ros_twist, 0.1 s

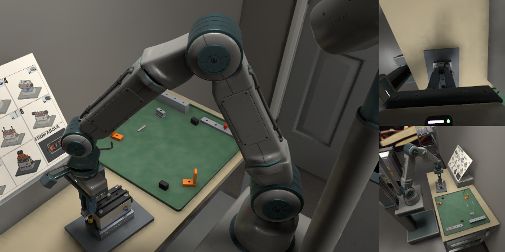R 434 229 129, 0 0 -100, 99 -14 0, 13. Base. Camera -101 662 922, 41 -67 -62, -81 -58 8

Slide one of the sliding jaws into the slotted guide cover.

twist: {linear: {x: -0.003, y: -0.023, z: 0.008}, angular: {x: 0.00, y: 0.00, z: 0.00}}
gripper: {position: 0.000}
cmd_vel: {linear: {x: 0.000, y: 0.000}, angular: {z: 0.00}}
